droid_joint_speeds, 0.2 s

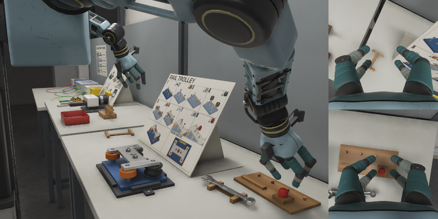R joints 67 61 -101 101 -136 41 -35, 529 -277 74, 49 7 -87, 14 -99 0, 31, tips 19 -23 131, 19 24 131, -19 23 131, -19 -24 131. L joints 24 111 -46 134 -120 50 -16, 397 429 225, 42 20 -88, 42 -91 0, 56, tips 19 36 131, 19 -36 131, -19 -36 131, -19 36 131. Torso joints 842. Base. Camera -11 -735 353, 42 89 -19, 90 -43 0

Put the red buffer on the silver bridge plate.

[-0.02, 0.01, 0.00, 0.03, -0.09, 0.02, 0.05, 0.72, 0.000, 0.000, 0.000, 0.000, 0.000, 0.000, 0.000, 0.000, 0.000, 0.000, 0.000, 0.000, 0.00, 0.00, 0.00, 0.00, 0.00, 0.00, 0.00, 0.50, 0.000, 0.000, 0.000, 0.000, 0.000, 0.000, 0.000, 0.000, 0.000, 0.000, 0.000, 0.000, 0.000, 0.000, 0.000, 0.00]
